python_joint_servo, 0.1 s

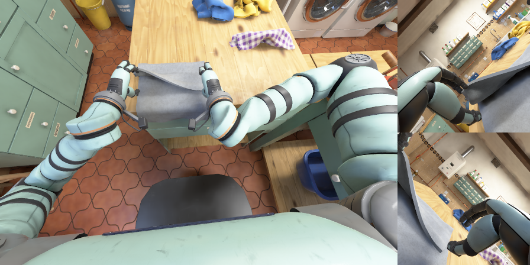R joints 84 47 -85 139 41 -132 148, 490 -60 878, 64 6 -76, 76 6 65, 40, tips 13 14 104, 18 66 105, 3 67 105. L joints 31 42 -28 144 17 -90 78, 501 148 887, 64 -9 -76, -76 10 -65, 46, tips 13 -10 105, 17 -68 105, 4 -69 106. Torso joints 140. Base. Head -6 54. Camera 197 -7 1219, 34 -6 -94, -10 -100 3
right.servo_j([1.466, 0.825, -1.487, 2.434, 0.710, -2.306, 2.586])
right.gripper.move(0.040)
right.move_thumb(0.013, 0.014, 0.104)
right.move_index(0.018, 0.066, 0.105)
right.move_middle(0.003, 0.067, 0.105)
left.servo_j([0.540, 0.732, -0.484, 2.521, 0.293, -1.565, 1.357])
left.gripper.move(0.046)
left.move_thumb(0.013, -0.010, 0.105)
left.move_index(0.017, -0.068, 0.105)
left.move_middle(0.004, -0.069, 0.106)
torso.move(0.140)
base.move(0.000, 0.000, 0.000)
head.move(-0.100, 0.949)

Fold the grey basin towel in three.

right.servo_j([1.457, 0.801, -1.512, 2.421, 0.669, -2.300, 2.585])
right.gripper.move(0.034)
right.move_thumb(0.013, 0.015, 0.104)
right.move_index(0.018, 0.064, 0.105)
right.move_middle(0.003, 0.065, 0.105)
left.move_index(0.017, -0.067, 0.105)
left.move_middle(0.004, -0.070, 0.106)
